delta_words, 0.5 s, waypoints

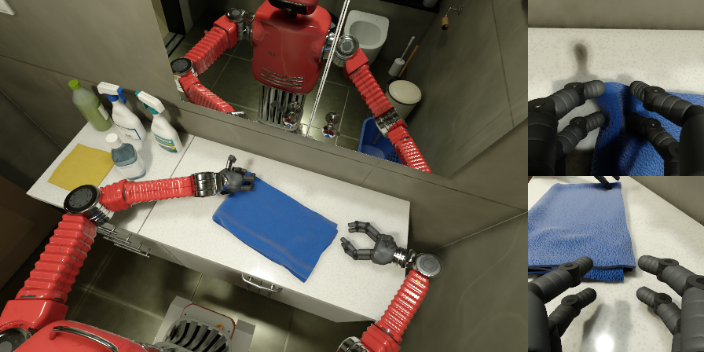R 330 879 271, -77 38 51, 55 0 83, 43, tips 18 -30 147, 18 29 147, -18 29 147, -18 -29 146. L -19 889 492, 54 68 50, 81 -24 -54, 22, tips 18 20 145, 18 -18 145, -18 -19 145, -18 18 145. Camera 922, 4 87 49, 100 -5 0

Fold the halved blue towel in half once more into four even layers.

R right 0 open 1t500500500i500500500m500500500r500500500 L right 5 up 2 near 3 tipaway 2 tipleft 3 close 8t500496500i500506500m500506500r500494499
